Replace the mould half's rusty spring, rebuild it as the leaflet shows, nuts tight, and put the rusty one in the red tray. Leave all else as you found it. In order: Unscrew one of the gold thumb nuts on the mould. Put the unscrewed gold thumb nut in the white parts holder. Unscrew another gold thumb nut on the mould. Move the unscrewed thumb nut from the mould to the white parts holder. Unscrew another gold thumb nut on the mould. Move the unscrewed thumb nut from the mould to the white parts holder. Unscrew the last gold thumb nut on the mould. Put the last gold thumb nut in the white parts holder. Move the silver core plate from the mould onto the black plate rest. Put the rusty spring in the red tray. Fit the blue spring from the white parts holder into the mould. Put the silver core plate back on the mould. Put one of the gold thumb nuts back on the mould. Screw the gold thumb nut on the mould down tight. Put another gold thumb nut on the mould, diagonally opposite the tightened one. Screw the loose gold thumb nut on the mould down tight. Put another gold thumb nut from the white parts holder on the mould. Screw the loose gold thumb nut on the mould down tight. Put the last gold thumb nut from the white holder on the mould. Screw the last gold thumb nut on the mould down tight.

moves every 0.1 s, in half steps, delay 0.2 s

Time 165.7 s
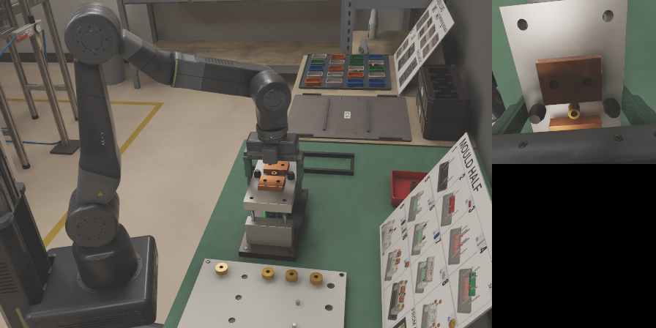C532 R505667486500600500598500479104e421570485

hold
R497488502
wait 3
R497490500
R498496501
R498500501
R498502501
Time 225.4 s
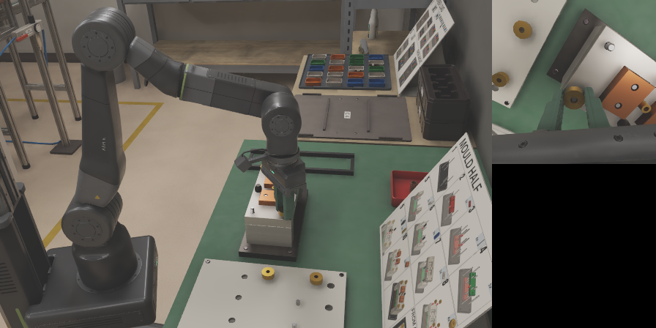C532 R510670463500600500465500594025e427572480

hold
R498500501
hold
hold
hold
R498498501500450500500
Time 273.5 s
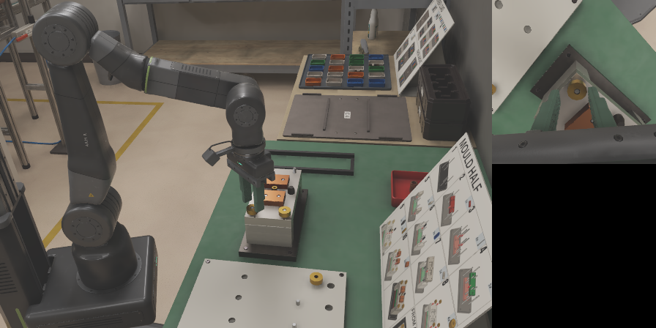C532 R495664463500600500428500570035e413568480

R568522424500392500500
R567528425499390498500
R565536429499390498500
R560544433499392498500
R549548446499392498500
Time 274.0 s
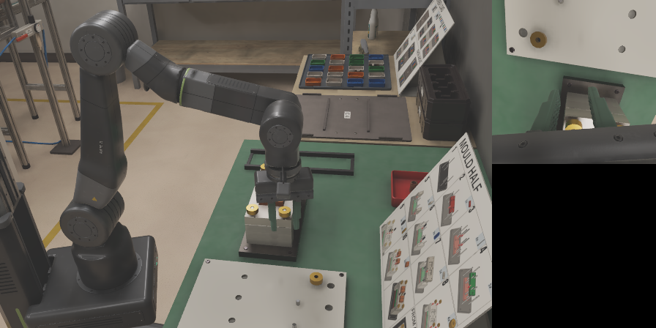C532 R511668446500600501401500485035e430573475

R536548461499394498500
R520540477499406498500
R509532488499422498500
R500516497499454498500
R498504501
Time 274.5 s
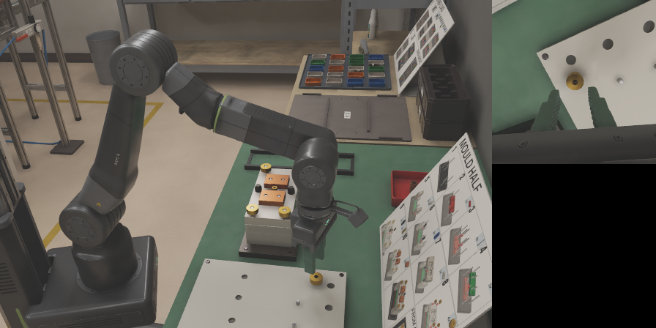C532 R523680432500600501457501410035e448581468

hold
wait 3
R497498502
hold
hold
hold
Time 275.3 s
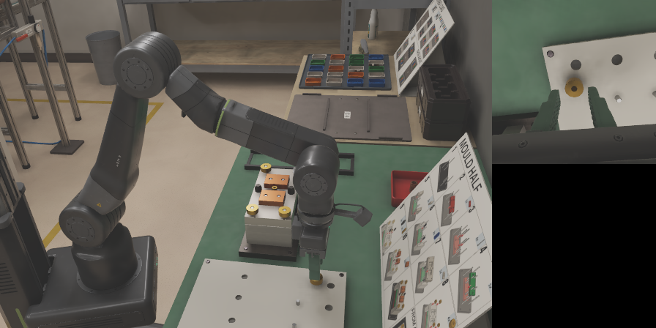C532 R523683432500600500476501403035e449581467

R498518501
R498536501
R500536500
R498524501
R497512500
hold
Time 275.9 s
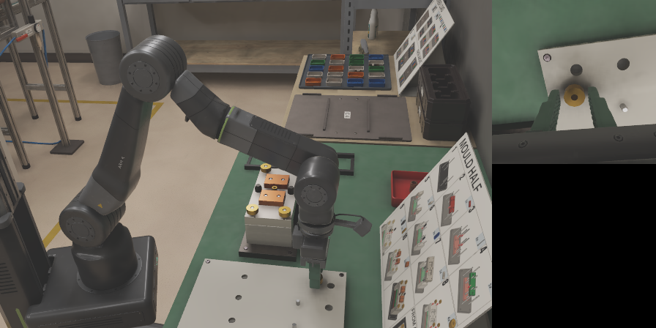C532 R523689432500600501476501403035e451583467

R498498501
R498498501500500500465
R498498501
hold
hold
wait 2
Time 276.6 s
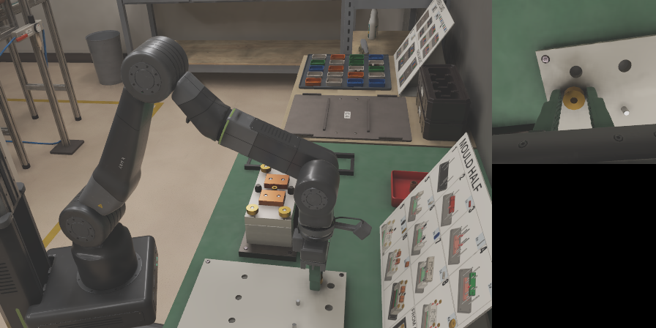C532 R523690432500600501476501403026e452583466

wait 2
R498478501499468498500
R498458504499432498500
R497438512498410501500
R496430525498398501500
R493426550500390500500
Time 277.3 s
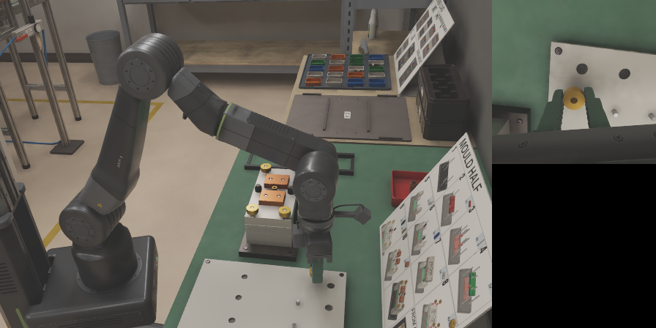C532 R523684433500600500509500400026e450582467

R492430573500390500500
R491440592500390500500
R491452599500390500500
R491460604500390500500
R490468607500390500500
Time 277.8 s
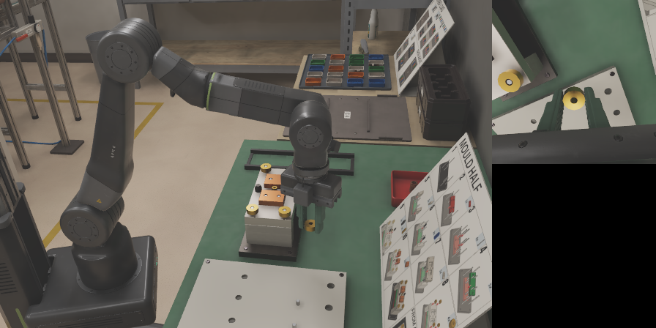C532 R522666453500600500594500466026e438575477

R490476607500390500500
R490480607501390502500
R490486607503390500500
R490492607502392499500
R489500603500392500500
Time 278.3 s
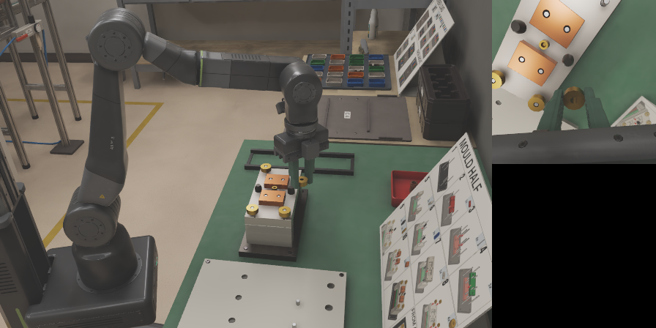C532 R520659482500600500577500564026e432573486

R491506594500392500500
R494518572503404500500
R496524548503422500500
R497524522502454499500
R498518507
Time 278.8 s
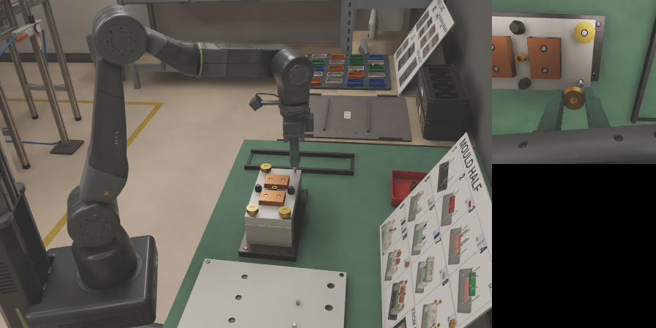C532 R519663505500600500495500600026e432574492

R499508498
hold
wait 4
R498500497
hold
R499498498
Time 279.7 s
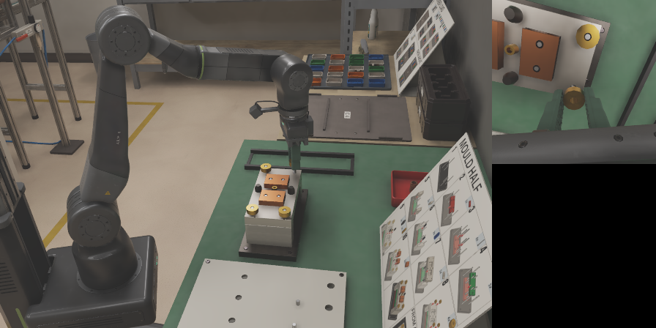C532 R519665505500600500488500599026e432574493

hold
hold
R497502500
R497508500
R499516498
R499520498500508500500
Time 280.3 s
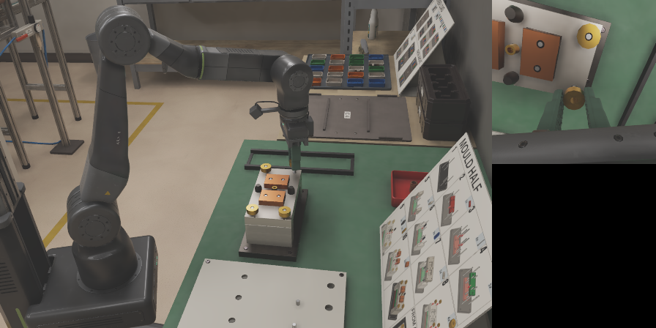C532 R518666505500600500488500599026e433574493

R497514500500550500500
R497504500500594500500
R499502498500614500500
R499502498500618500500
R499502498500620500500
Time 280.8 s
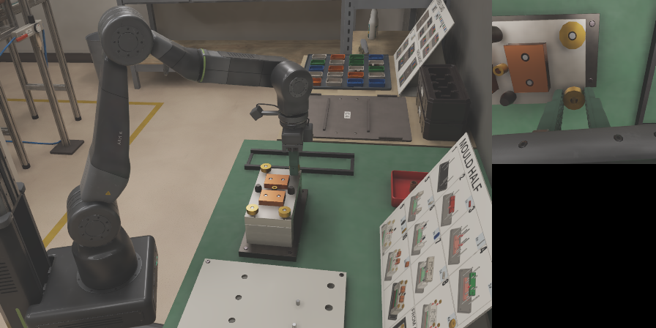C532 R518669505500600500525500597025e434574493

R499502498500620500500
R499502498500618500500
R499502498500618500500
R499502498502620499500
R499502498502620499500
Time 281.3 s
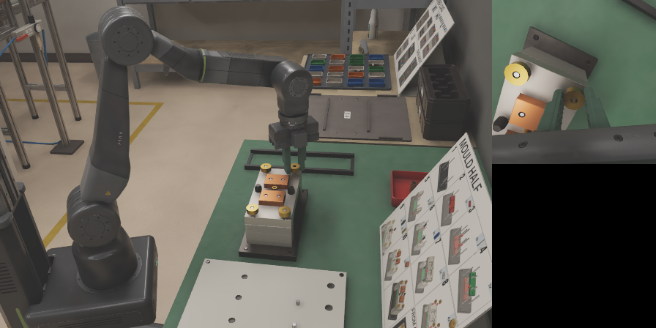C532 R519669505500600500599500510025e434574493

R499502498500620500500
R499502498500620500500
R499502498500618500500
R499502498500618500500
R499502498502620499500
